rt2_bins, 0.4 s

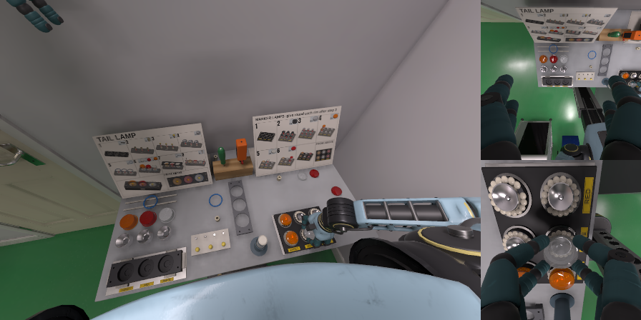R 207 -299 72, 0 0 -100, -100 0 0, 27, tips 19 -21 131, 19 22 131, -19 22 131, -19 -23 131. L 490 284 646, 0 0 -100, 0 -100 0, 112, tips 19 66 131, 19 -66 131, -19 -66 131, -19 66 131. Base. Head -10 54. Camera 125 -14 716, 58 -11 -81, -18 -98 0

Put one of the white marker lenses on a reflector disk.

0 128 128 117 128 128 128 228 128 128 128 128 128 128 128 128 128 128 128 128 128 128 128 128 128 128 0 128 128 128 128 128 128 128 128 128 128 128 128 128 128 128 128 128
